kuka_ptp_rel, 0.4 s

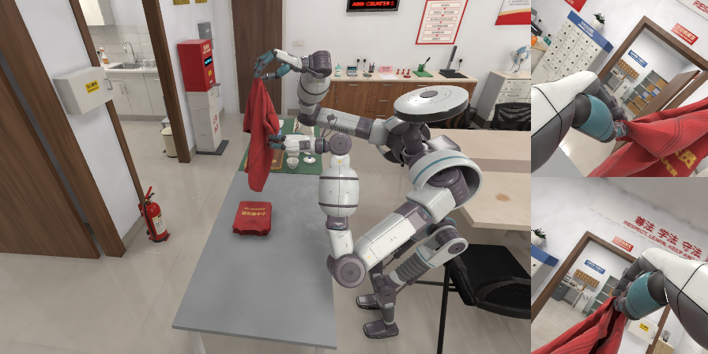R joints 119 31 -41 112 -153 87 -134, 749 -84 808, 82 8 -57, 56 6 82, 0, tips 20 54 151, 31 71 155, 5 69 154. L joints 81 24 -24 134 16 -92 108, 699 61 604, 66 -71 -24, -75 -65 -16, 0, tips 22 -46 154, 31 -64 155, 6 -60 154. Torso joints 451. Base. Camera 721 1040 1075, 1 -83 -55, -100 0 -2

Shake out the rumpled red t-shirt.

R: PTP_REL {A1 -3.28, A2 2.76, A3 2.76, A4 4.30, A5 3.71, A6 -0.07, A7 -0.26}
L: PTP_REL {A1 2.31, A2 5.41, A3 -0.72, A4 0.98, A5 4.10, A6 0.98, A7 -8.26}
